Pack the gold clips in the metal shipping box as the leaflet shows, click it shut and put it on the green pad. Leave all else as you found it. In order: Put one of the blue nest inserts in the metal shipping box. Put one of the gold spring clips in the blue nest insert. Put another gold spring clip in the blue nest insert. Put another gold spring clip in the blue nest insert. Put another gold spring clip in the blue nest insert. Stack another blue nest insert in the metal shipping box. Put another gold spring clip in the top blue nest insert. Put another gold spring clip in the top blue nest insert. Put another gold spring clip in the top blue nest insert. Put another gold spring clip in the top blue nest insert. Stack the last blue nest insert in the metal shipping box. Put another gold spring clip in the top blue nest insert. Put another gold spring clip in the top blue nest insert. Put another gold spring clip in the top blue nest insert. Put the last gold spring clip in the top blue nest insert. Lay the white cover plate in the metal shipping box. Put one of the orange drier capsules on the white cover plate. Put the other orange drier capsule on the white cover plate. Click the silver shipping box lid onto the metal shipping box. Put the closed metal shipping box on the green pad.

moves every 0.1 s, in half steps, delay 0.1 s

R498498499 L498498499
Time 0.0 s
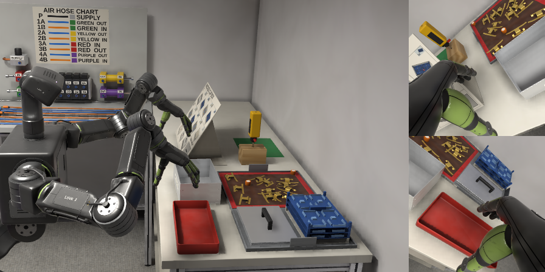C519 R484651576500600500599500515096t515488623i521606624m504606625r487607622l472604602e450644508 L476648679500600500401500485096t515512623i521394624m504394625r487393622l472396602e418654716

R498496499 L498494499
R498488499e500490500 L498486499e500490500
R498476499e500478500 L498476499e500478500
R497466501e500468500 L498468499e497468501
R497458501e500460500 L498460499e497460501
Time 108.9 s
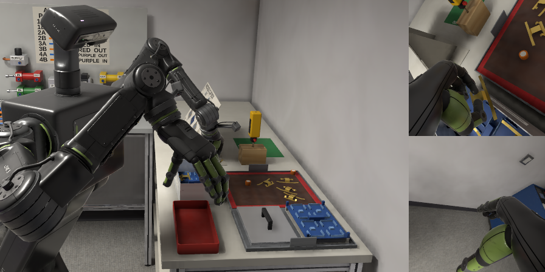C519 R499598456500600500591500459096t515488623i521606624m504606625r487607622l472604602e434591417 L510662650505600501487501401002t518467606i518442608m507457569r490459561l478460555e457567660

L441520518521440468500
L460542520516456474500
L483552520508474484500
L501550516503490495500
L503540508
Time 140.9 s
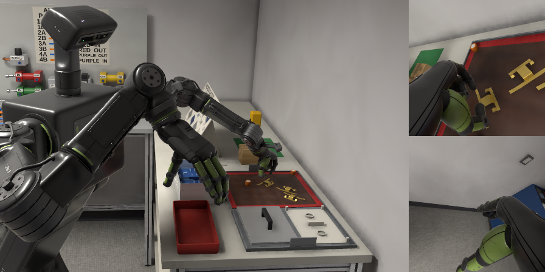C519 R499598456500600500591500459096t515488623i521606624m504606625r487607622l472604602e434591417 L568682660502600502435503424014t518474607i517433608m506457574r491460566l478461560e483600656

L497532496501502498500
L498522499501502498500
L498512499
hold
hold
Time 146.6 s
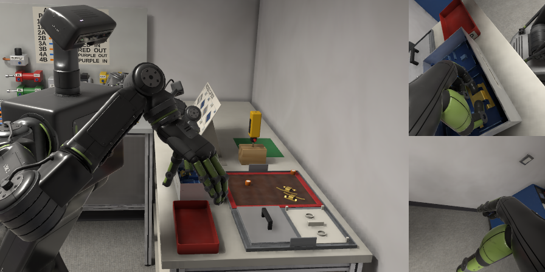C519 R499598456500600500591500459096t515488623i521606624m504606625r487607622l472604602e434591417 L491678651496600505485495599009t518471607i518438608m507457569r490459561l479460555e425600665

Lt500503499
L497496501t500499499
L496496503
Li500499500m500500502r500500502l500500501
Lm500500504l500500502
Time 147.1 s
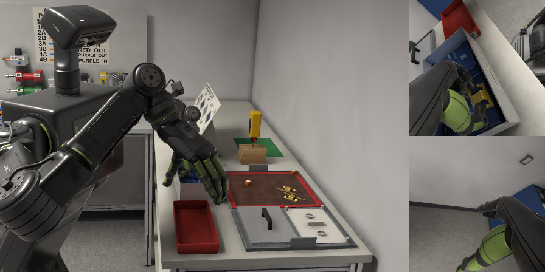C519 R499598456500600500591500459096t515488623i521606624m504606625r487607622l472604602e434591417 L490678652495600504485495599011t517473607i517435608m507457569r490459561l478459555e425600665

L500498500m500500504
Lm500500503r500500502l500500502
L499494497r500500502
L499482497m500500501r500500502
L501466498l500501501
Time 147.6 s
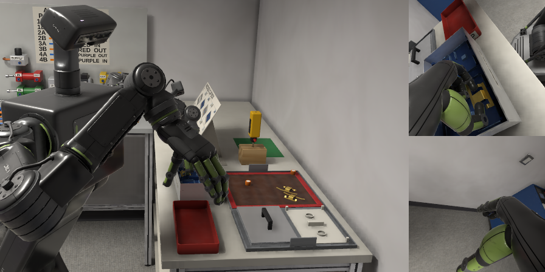C519 R499598456500600500591500459096t515488623i521606624m504606625r487607622l472604602e434591417 L491675652496600504485495599012t517472607i517434608m507457573r490459565l478460558e425599665

L508444493r500501501
L523432487502498501500t500501500i500498500r500501501l501501501
L561448478502488501500
L600472474504478500500e569502511
L624494471505472496500e586512509
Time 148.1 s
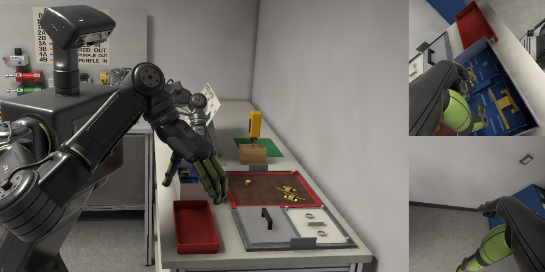C519 R499598456500600500591500459096t515488623i521606624m504606625r487607622l472604602e434591417 L507663647495600506474493596013t517473607i517433608m507457574r490460566l479461559e432596666

L631504470506470494500
L632506468504470493500
L629508466502470492500
L627508470503468490500
L626508472501468489500
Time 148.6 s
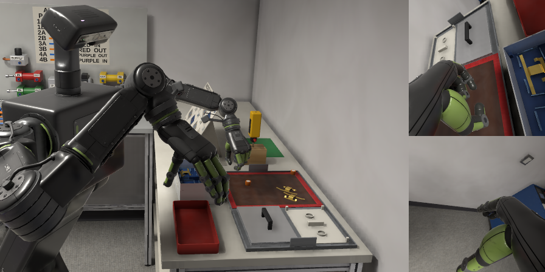C519 R499598456500600500591500459096t515488623i521606624m504606625r487607622l472604602e434591417 L544666639499600508446493584013t517473607i517433608m507457574r490460566l479461559e460597665

L627508474499468488500
L628508477498470490500
L628508475498470490500
L625508473498470487500
L605514476498474487500
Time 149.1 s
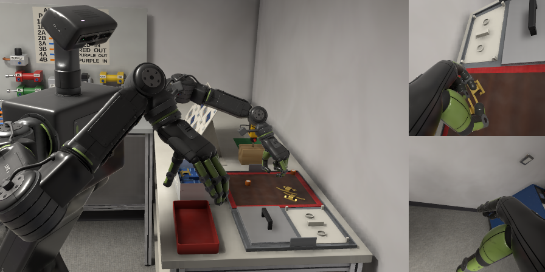C519 R499598456500600500591500459096t515488623i521606624m504606625r487607622l472604602e434591417 L579669632505600505425501566013t517473607i517433608m507457574r490460566l479461559e487597653

L581524484498480490500
L544536494
L513544500502496496500
L498538504
L495526502
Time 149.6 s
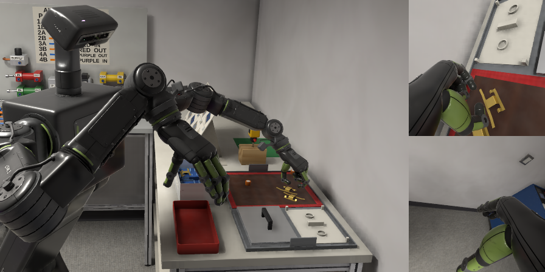C519 R499598456500600500591500459096t515488623i521606624m504606625r487607622l472604602e433590416 L588679631508600505420503561013t517473607i517433608m507457574r490460566l479461559e497602644

L497512501
hold
hold
hold
hold
hold
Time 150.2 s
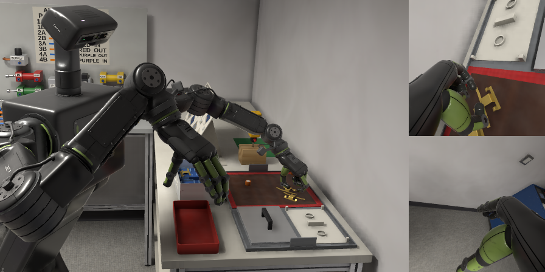C519 R499598456500600500591500459096t515488623i521606624m504606625r487607622l472604602e433590416 L588681631508600505420503561013t517473607i517433608m507457574r490460566l479461559e498603644

hold
L496494498
hold
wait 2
L496514498493500505500
L495530497485500510500
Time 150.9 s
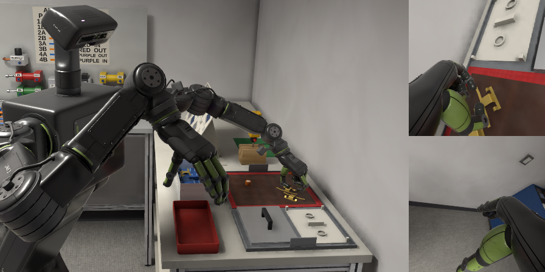C519 R499598456500600500591500459096t515488623i521606624m504606625r487607622l472604602e434590417 L588682631506600503420503560013t517473607i517433608m507457574r490460566l479461559e498604643

L496532495489500508500
L496522498495500502500
L496510498
L496500500500500500500
hold
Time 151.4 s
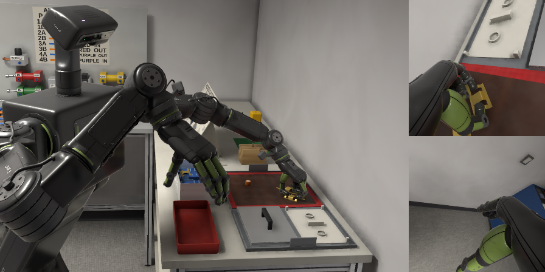C519 R499598456500600500591500459096t515488623i521606624m504606625r487607622l472604602e434590416 L587687630503600497420504560013t517473607i517433608m507457574r490460566l479461559e501609639

hold
hold
L497498496t500495500i500506500
hold
hold
Li501506500
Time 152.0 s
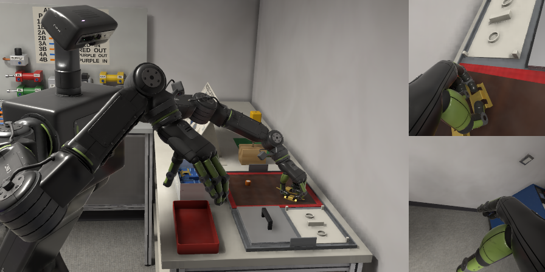C519 R499598456500600500591500459096t515488623i521606624m504606625r487607622l472604602e434590416 L588688630503600498420504560006t517469607i518438608m507457574r490460566l479461559e501609639

Lt500499500i501506500
Lt500502499i500501499
Lt500500498i500501498m500500499r500500499l500500499
Lm500500497r500500497l500500498
Lt500497499i500503499l500500497
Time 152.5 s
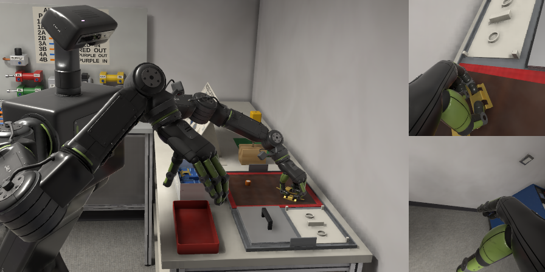C519 R499598456500600500591500459096t515488623i521606624m504606625r487607622l472604602e434590417 L587688630503600498420504560006t517469605i518440607m507457572r490460564l479461558e501609639

L498494499m500500497r500500497
L496492498m500500497r500499498l500499498
L496492500r500499498
L497490501e499506502
L497476501r500499499
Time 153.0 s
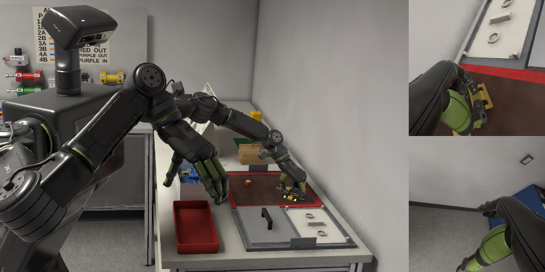C519 R499598456500600500591500459096t515488623i521606624m504606625r487607622l472604602e434591417 L587687630503600497420504560004t517468606i518441608m507457569r490459561l478460555e500609640

L491462500502502501500
L467446498501508503500
L436440498499514506500
L402446498498522508500
L379456497497530510500
